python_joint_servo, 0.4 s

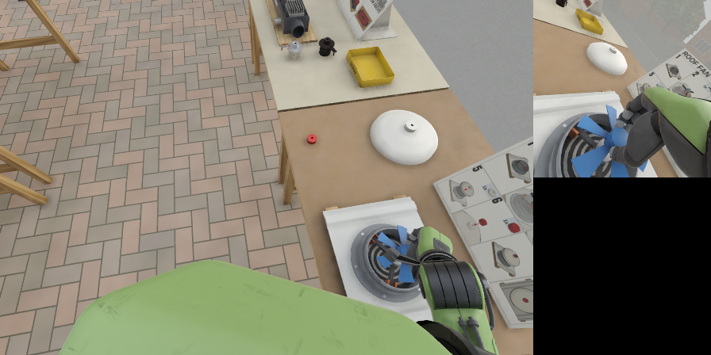R joints -29 30 137 -77 46, 319 -274 145, 0 0 -100, 91 -41 0, 26, tips 15 25 124, 23 66 125, 6 66 125, -10 43 56. Torso joints 812. Base. Camera 111 16 767, 44 12 -89, 26 -96 0
arm.servo_j([-0.513, 0.521, 2.395, -1.341, 0.803])
arm.gripper.move(0.026)
arm.move_thumb(0.015, 0.025, 0.124)
arm.move_index(0.023, 0.066, 0.125)
arm.move_middle(0.006, 0.066, 0.125)
arm.move_ring(-0.010, 0.043, 0.056)
torso.move(0.812)
base.move(0.000, 0.000, 0.000)

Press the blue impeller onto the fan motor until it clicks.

arm.servo_j([-0.529, 0.529, 2.383, -1.309, 0.804])
arm.gripper.move(0.011)
arm.move_thumb(0.017, 0.050, 0.116)
arm.move_index(0.022, 0.054, 0.121)
arm.move_middle(0.006, 0.055, 0.120)
